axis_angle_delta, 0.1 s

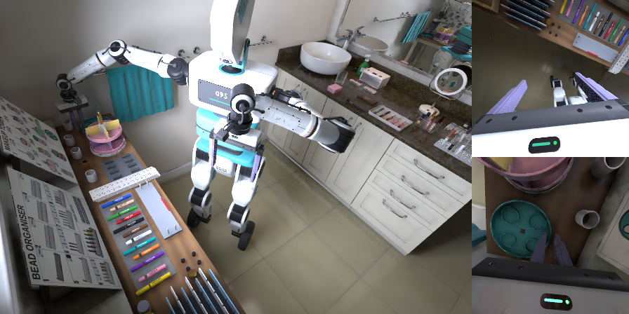R 214 -760 35, 0 0 -100, 91 -42 0, 20. L 407 168 354, 0 0 -100, 0 -100 0, 128. Base. Camera 970 349 961, -70 -22 -68, -39 92 10

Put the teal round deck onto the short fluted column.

right position: 0.0 0.0 -1.2; rotation: -0.46 0.39 0.80 0.1
base: 0.0 0.0 0.0
